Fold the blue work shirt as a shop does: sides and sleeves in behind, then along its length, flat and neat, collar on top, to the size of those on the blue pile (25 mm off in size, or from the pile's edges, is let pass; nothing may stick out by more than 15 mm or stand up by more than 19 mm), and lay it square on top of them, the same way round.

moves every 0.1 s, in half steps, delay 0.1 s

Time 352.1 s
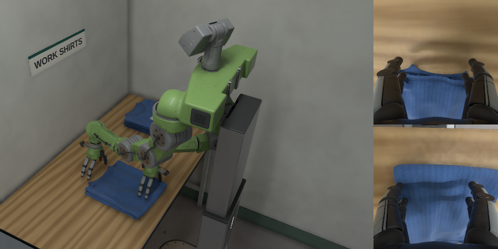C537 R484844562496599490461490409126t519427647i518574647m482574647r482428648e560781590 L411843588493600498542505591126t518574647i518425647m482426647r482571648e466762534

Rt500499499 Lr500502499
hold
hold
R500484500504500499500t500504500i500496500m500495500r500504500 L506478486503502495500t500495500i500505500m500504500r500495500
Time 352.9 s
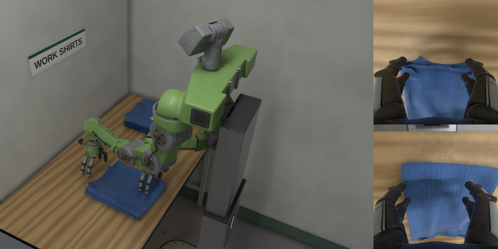C537 R484837564498600495460495409110t518437647i518563647m482563647r482437647e559780590 L412834580498600499543501590111t518563647i518436647m482437647r482563647e470764527

R510474514505502496500t500505500i500489500m500489500r500512500 L515488452t500494500i500511500m500511500r500489500
R511482516505502496500t500505500i500488500m500488500r500512500 L516496456t500495500i500510500m500511500r500489500
R513488515506502498500t500506500i500489500m500488500r500512500 L516500456499500498500t500494500i500511500m500511500r500489500
R513494517504504499500t500507500i500489500m500488500r500512500 L516500457499502498500t500493500i500511500m500511500r500488500
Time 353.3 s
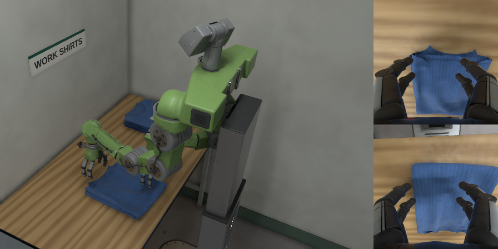C537 R486832567500600499458499409090t518445647i518551647m482550647r482450647e560779590 L415831570500600500544500590091t518556647i518449647m482450647r482550647e475767519

R515498516t500508500i500488500m500488500r500512500 L518498457t500492500i500511500m500511500r500488500
R515500516502502499500t500508500i500488500m500488500r500512500 L519498459t500491500i500511500m500512500r500488500
R515500516502504499500t500509500i500488500m500488500r500512500 L518500463t500491500i500512500m500512500r500488500
R515500514t500509500i500488500m500488500r500512500 L515500466t500491500i500512500m500512500r500488500
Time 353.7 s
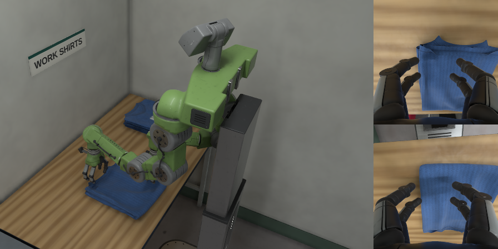C537 R490832571500600500456500410068t518454647i518537647m482536647r482464647e564778590 L419831561501600500545500589068t518546647i518462647m482463647r482536647e480769513

R514500512500502500500t500509500i500488500m500488500r500512500 L514500469t500491500i500512500m500512500r500488500
R509500508t500512500i500487500m500488500r500512500 L509500481500502500500t500489500i500513500m500513500r500487500
Rt500512500i500487500m500488500r500512500 L505500494t500488500i500513500m500513500r500487500
Rt500512500i500487500m500487500r500512500 Lt500487500i500513500m500513500r500487500
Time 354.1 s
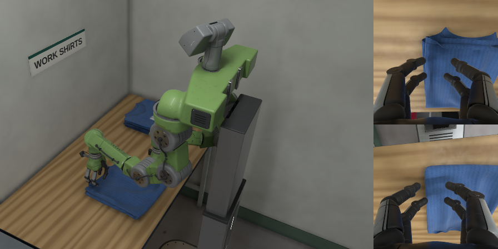C537 R492832573500600500455500411041t518467647i518523647m482522647r482478647e566778590 L421831556500600500546500589042t518534647i518476647m482477647r482522647e483770510

Rt500512500i500494500m500494500r500506500 Lt500487499i500507499m500506499r500494499
Rt500512500i500494500m500494500r500506500 Lt500487499i500507499m500506499r500495499
Rt500513500 Lt500490499i500502499m500502499r500499499
Rt500502499i500493498m500494498r500506498 Lt500495498i500512496m500512496r500488496
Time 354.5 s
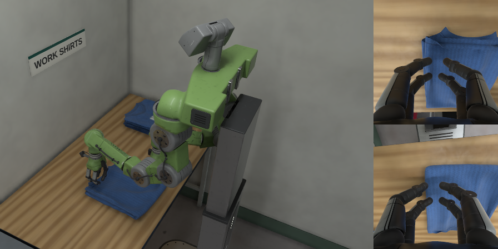C537 R491832573500600500455500411017t518482647i518514647m482513647r482487647e566778590 L421832556500600500546500589016t518518646i518486647m482486646r482513646e483770510

Rt500503498i500491497m500491497r500509497 Lt500489495i500522490m500522490r500478490
Rt500507496i500485494m500486494r500514494 Lt500500501i500500501m500499501r500501501
Rt500504501i500502501m500503501r500498501 Lt500500502i500494503m500495503r500506503
Ri500506502r500495502 Lt500501503
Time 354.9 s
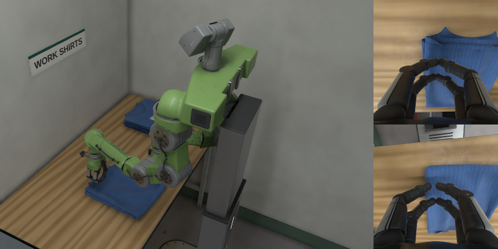C537 R491832573500600500455500411000t518489644i518503644m482506645r482494645e566778590 L421831556500600500546500589000t518512645i518496643m482493645r482507645e483770510

R502502499t500497502i500505502m500502501r500498501 L501502498t500496498i500505498m500507497r500493497
R502508499t500500501i500504501m500503501r500497501 L501508498t500498500i500498501m500499500r500501500
R502516499t500501500 L501516498
R502524499 L499522498
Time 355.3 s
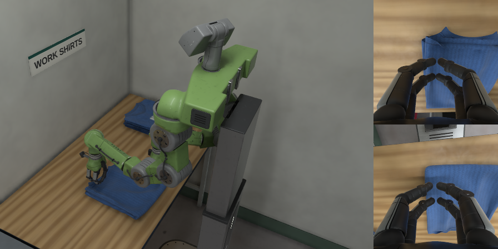C537 R491833574500600500455500411006t518488647i518509646m482510646r482490646e566778590 L421833556501600500546500589002t518511646i518493645m482492645r482508645e483770510

R502528499m500501500 L499528496
R504532499 L501532496
R502534499501502502500 L503534495
R502534499 L501532496
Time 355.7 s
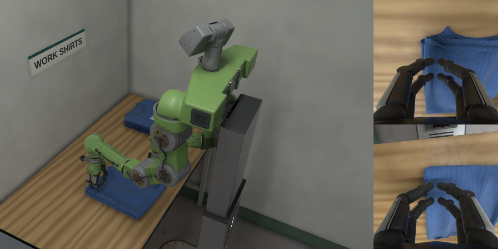C537 R491840574501600500455501411006t518489647i518511646m482511646r482489647e566779590 L421840556501600500546500589006t518511646i518489647m482489646r482511646e483772510

R504532499 L501532496
R502530499 L501532496
R502526499 L501526498
R504522499 L501520498
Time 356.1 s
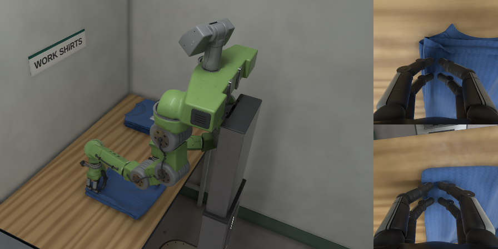C537 R492847574500600501454501411006t518489647i518511646m482511646r482489647e567780590 L421847555501600500546500589006t518511646i518489647m482489646r482511646e482774510

R501514498 L501514498
L501506498499500502500
R502502499 L501502498
hold
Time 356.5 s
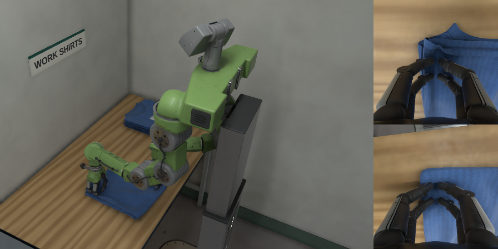C537 R492850573500600501454500411006t518489647i518511646m482511646r482489647e567780590 L421849555500600499546501589006t518511646i518489647m482489646r482511646e482774510

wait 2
Rt500499500
L502500499m500499501
R502502499 L502502499i500499500
hold
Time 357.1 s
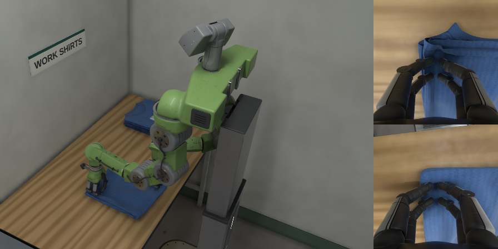C537 R492850574500600501454500411007t518489647i518511646m482511646r482489647e567780590 L421850555500600499546501589006t518511646i518489647m482489647r482511646e482774510

hold
hold
R502502499
L501502498
hold
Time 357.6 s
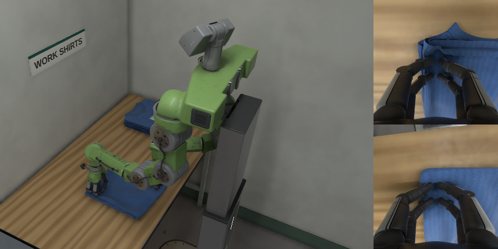C537 R492850574500600501454500411006t518489646i518511646m482511646r482489647e567780590 L421850555500600499546501589006t518511646i518489646m482489647r482511646e482774510

Lm500499500
L500500500
hold
Ri500501501
R501502502500498500500 L503500497
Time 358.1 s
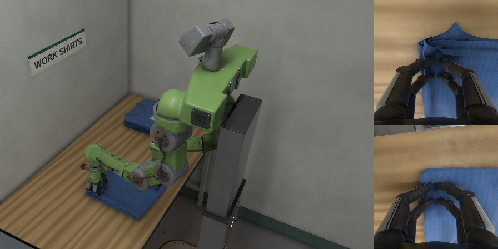C537 R492850574500600501454500411007t518489646i518511646m482511646r482489647e567780590 L421850555500600499546501589006t518511646i518489646m482489647r482511646e482774511

R498502507500494500500 L503500491500494500500
R497502511500490500500 L504502486500490500500
R496502516500488500500 L506502486500488500500
R497500518500488500500 L507502483500486500500
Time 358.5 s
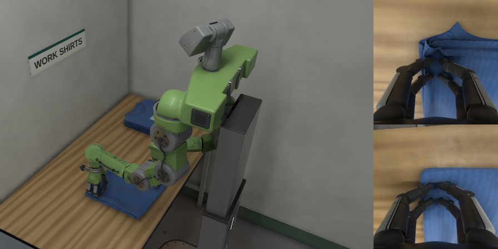C537 R491850576500600500460500408007t518489646i518512647m482511646r482489646e566781589 L421851553500600499540501592006t518511646i518489646m482489647r482511646e483775509

R495500518500486500500 L509502483500486500500
R493502519501484502500i500500499 L509502483500486500500
R492502521501484502500 L511502480500484500500
R492502521502482499500r500499500 L513502479500482500500r500500501
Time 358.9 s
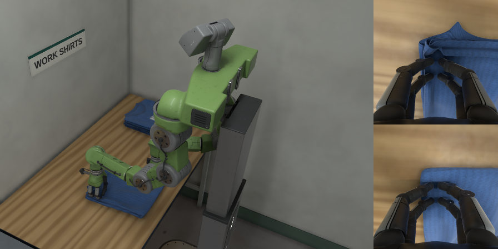C537 R489850580500600500471499404007t518489646i518512646m482512646r482489646e566781587 L423851549500600499529501596006t518511646i518489646m482489646r482512646e486776507

R490502522502482499500 L513502479500480500500
R488502522500482500500 L515502479499480498500i500499501
R486502523500480500500t500499501 L516502478499480498500r500499500
R486502523502478501500 L516504478500480500500
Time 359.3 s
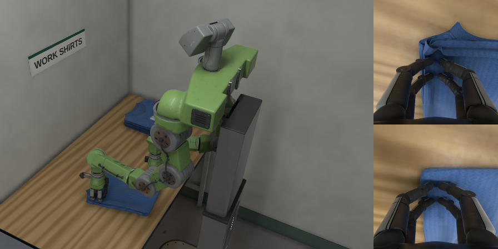C537 R487851585500600499485500401007t518489646i518512646m482512646r482489646e563781585 L426851544500600500515500599006t518511646i518489647m482489646r482512647e490777504

R484502524502478501500i500500501m500499501 L516504478500478500500t500501501
R482502524500478500500r500498501 L520504477499478498500
R480502525500478500500 L523502479500478500500
R478502525501476502500i500499500m500499500 L523504479500476500500m500498501
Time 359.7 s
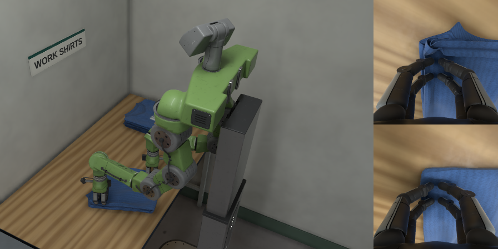C537 R483851590500600499502499400007t518489647i518512647m482511647r482489646e559782584 L429851540500600500498500600007t518512647i518489647m482489646r482511647e495778500

R478502523502476501500t500498501r500498501 L523504480499476498500
R476502524502476499500i500499500 L525504480499476498500
R473502523500474500500m500500499 L528504481499476498500t500500499r500499499
R473502523500474500500 L528504481499474498500
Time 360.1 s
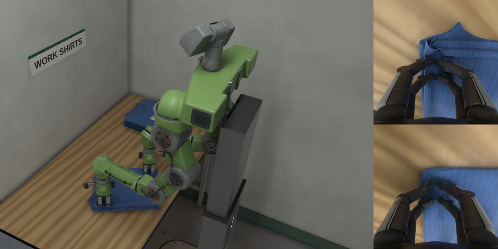C537 R478851595500600499520499402007t518489647i518511647m482511647r482489646e554782583 L434851536500600500480500598006t518512647i518489647m482489647r482511647e500778497

R473502521502476501500t500498500 L528504483498474501500
R470502519502476501500 L531504484498476501500i500498500
R470502517500474500500 L531504486499476498500t500499500
R469502516500474500500r500498501 L531504486499474498500
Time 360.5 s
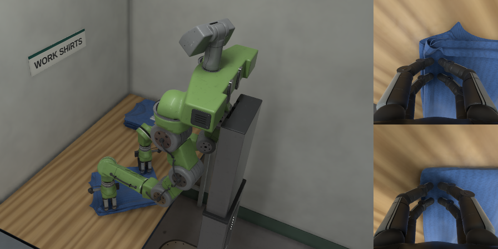C537 R471851599500600500539500408007t518489646i518511647m482511646r482489646e547783584 L440851533500600500461500592006t518512646i518489646m482489647r482511646e506778494

R469502514500476500500 L530504489499474498500r500501500
R469500514501476502500i500499499 L531504491500476500500t500500501i500498501
R468502512501474502500 L533504492500476500500
R469502509500474500500 L533504492499476498500
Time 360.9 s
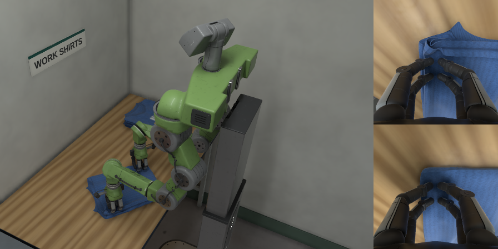C537 R464851602499600499555500417006t518489646i518511646m482511646r482489647e540783586 L446851531500600500445500583007t518511647i518488646m482489647r482511646e511778490

R469502507500476500500 L532504495499476498500
R468502505501478502500 L530504495499476498500
R470502503501478502500 L530504497499478498500
R471502502502478499500i500500501 L531504499500478500500r500500501
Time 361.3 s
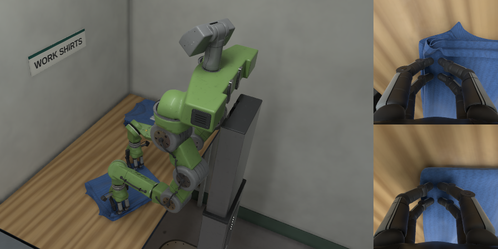C537 R458851603499600499569500427006t518489646i518511646m482511646r482489647e533782587 L452851530501600500431501572007t518511647i518488647m482489647r482512646e515778487

R471502502500478500500t500498501 L531506499500478500500i500499501
R473502500500478500500r500499501 L527504500499480498500
R473502500501480502500i500501500 L528504502501480498500t500500499
R473502500501482502500m500501501 L528504502501480498500r500499500
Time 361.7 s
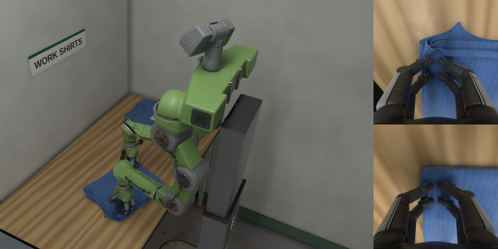C537 R452851603500600500580500439007t518488647i518511647m482511646r482489647e527781588 L458851530500600500420500560006t518511647i518489647m482489647r482511647e518778484

R477502499500482500500 L526504503499482498500
R478502496500482500500t499499501r500498501 L524506503499484498500
R478502496501484502500 L523504506500484500500
R480502496500484500500 L522504504500484500500
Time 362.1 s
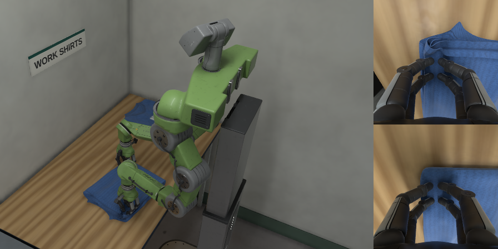C537 R447851603500600500587500450008t518489647i518512647m482512647r482489647e522780589 L462851531500600500413500549006t518511646i518489647m482489647r482511647e520777481

R482502495500486500500t500499501 L520504504499486498500
R484502494500488500500 L518504505501488498500i500498501m500497501
R484502496499488502500i500499500 L518504505501488498500
R489502497498490501500t501499500m500499500r500497501 L514504504499490498500t500500501
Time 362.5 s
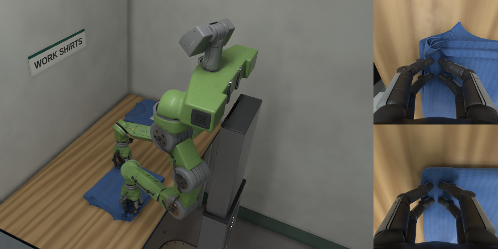C537 R443851602500600500591500459007t518489647i518512647m482512647r482489647e519779589 L466851532501600501408501540006t518511646i518489647m482489647r482511647e520777479

R495502497500496500500 L509504502
Rm500499499 L506504500500500500500
L504504499i500497500r500500499
hold
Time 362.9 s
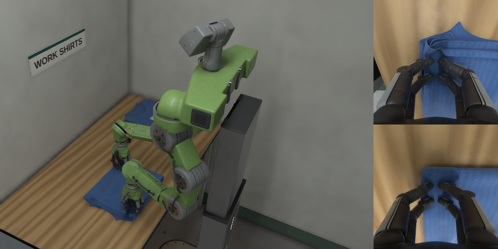C537 R442851602500600500592500461007t519489647i518511647m482511646r482489647e518779589 L466851532501600500408500539006t518511647i518489647m482488647r482511647e520777479

R500498500t500499500r500498500 L504500499
R502484499 L502486499t500501500r500501500
R504472499 L501472502
R506468498 L497466503i500500501m500499500
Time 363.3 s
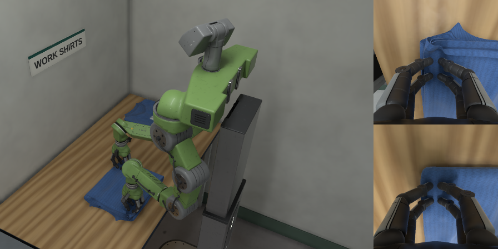C537 R442848602500600500592500461007t519488647i518511647m482511646r482487647e518779589 L466848532501600500408501539009t518512647i518487647m482487647r482511646e521776479

R513468496t500501500r500501500 L491468505i500502500m500501499
R524474491 L482474510t500499500m500502500
R536480487 L470478517m500502500
R547482484 L455482524
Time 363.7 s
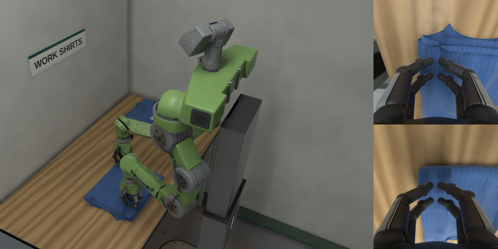C537 R447842600499600500592501461006t519489647i518511647m482511646r482488647e524779588 L462842535501600500408501539007t518511647i518488647m482488647r482512646e518776482

R560486476r500501500 L442484530499500502500
R569488473501498498500 L435488534
R571492472 L433490535
R569496471 L437494534
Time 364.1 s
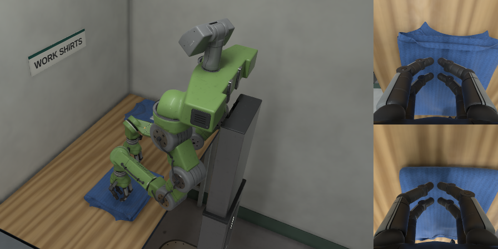C537 R461839595500600500592501462006t519489647i518511647m482511646r482489647e538780586 L448840542500600500408500539007t518511647i518488647m482489647r482512646e507778492

R565500472 L443498532
R560502476 L446500529
R558504476 L448502528
R554506478 L450504528
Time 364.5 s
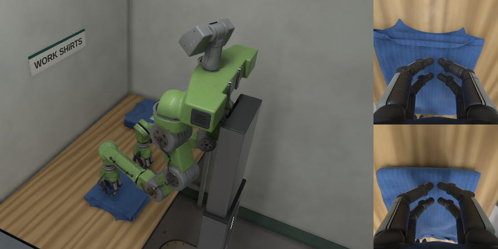C537 R474839589500600500592500461006t519489647i518511647m482511646r482489647e551780585 L435840549501600500408501539006t518511647i518488647m482489647r482512646e496777501

R550508479 L453506525
R546510480 L458506521
R542510481 L464508519
R537510485 L468508518
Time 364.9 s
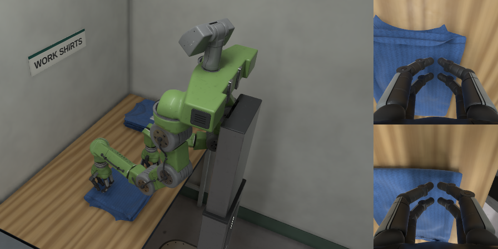C537 R484841585500600500592500461006t519489647i518511647m482511646r482489647e561779585 L425842554501600499408501539006t518511647i518488647m482489647r482512646e487776508

R530508489 L475506514
R517504493 L487502506
L498500501
hold
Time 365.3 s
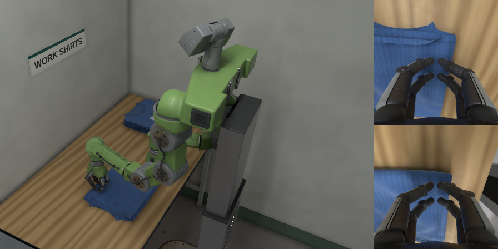C537 R488842583500600500592500462006t519489647i518511647m482511646r482489647e565778586 L422843556500600500408500539006t518511647i518488647m482489647r482512646e483776510

hold
R502504499 L502502499
R502508499 L500508500
R502512499 L500512500
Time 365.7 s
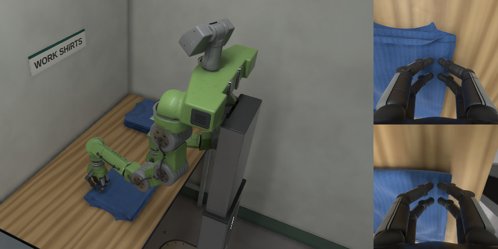C537 R488843583500600500592500462006t519489647i518511647m482511646r482489647e565778586 L422844556500600500408500539006t518511647i518488647m482489647r482512646e483776510

R501514498 L500514500
R499516498 L502516499
R500518500499502502500 L502516499
R502518499 L500514500
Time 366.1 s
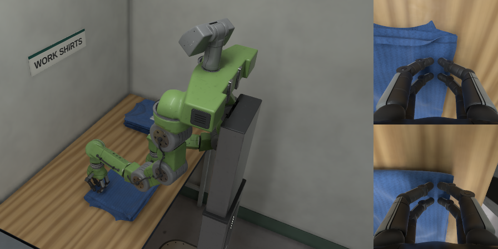C537 R488847583500600500592500461006t519489647i518511647m482511646r482489647e565779586 L422847556500600500408500539006t518511647i518488647m482489647r482512646e483776510

R504516499 L500512500
R502512499 L500512500
R501510498 L501510498
Ri500501500 L501504498
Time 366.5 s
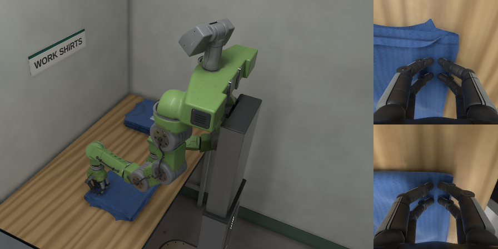C537 R488850583500600499592500461006t519489647i518511646m482511646r482489647e565779586 L421850556500600500408500539006t518511647i518488647m482489647r482512646e482777511

L502502499t500501500
R502500499m500501501 Lr500500501
hold
Lt500501500
Lm500500499r500499500
Ri500501501
R502502499t499499499 L501502498t500501500
hold
Rr500499499
L502502499m500500501
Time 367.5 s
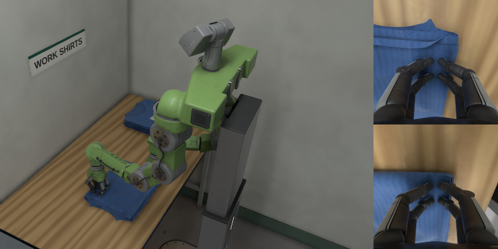C537 R488850583499600499592500461007t518488646i518511647m482511647r482489646e565779586 L421850556500600500408500539006t518511646i518489647m482489646r482511647e482777511

Ri500502501
Rt501500500i500498499m500497499r500502499 Lt500501501
Rt501503499i500493497m500492497r500507498
Rt501507498i500487495m500487495r500512496
Rt500508497i500487494m500487494r500512495
Ri500492497m500491496r500509497 Lm500499500
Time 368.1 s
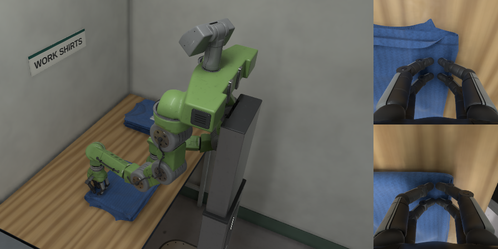C537 R488851583499600500592500461000t519492645i518504644m482505645r482494644e565779586 L421850556500600500408500539006t518511647i518489647m482489647r482511647e482777511

R499500502500496500500t500503499i500496499m500495498r500505498 L503502495502498499500
R497500509500492500500t500501500i500499500m500497499r500503499 L503502491502494499500t500502501
R493500512500490500500t500500501i500500501m500498500r500502500 L506502486500490500500
R493500512500488500500i500501500m500499500r500501500 L507502483500488500500r500501500
